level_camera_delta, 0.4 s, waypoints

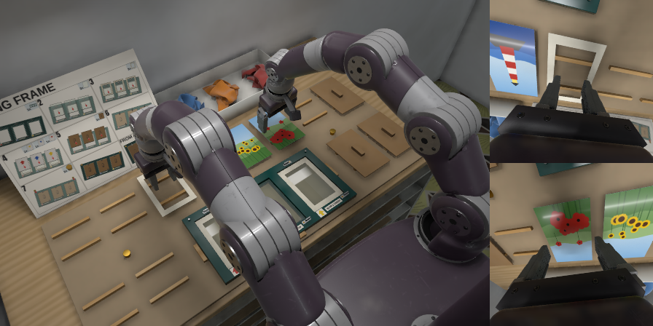R 75 781 794, -1 98 20, -81 11 -58, 86. L -225 785 584, -5 100 8, -81 0 -58, 42. Base. Camera 849, -1 78 63, 100 2 0

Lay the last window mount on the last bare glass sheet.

R500500500 L500526503500500501500 B500500500
